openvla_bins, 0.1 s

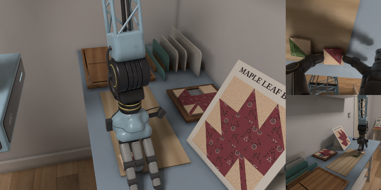R -34 184 789, -1 86 52, 33 49 -81, 52, tips 0 -39 161, 30 124 157, 0 37 163, -30 124 157. Camera 598, 1 -85 -53

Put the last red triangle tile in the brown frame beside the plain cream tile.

128 129 128 128 128 128 88 128 128 128 128 128 128 128 128 128 128 128 128
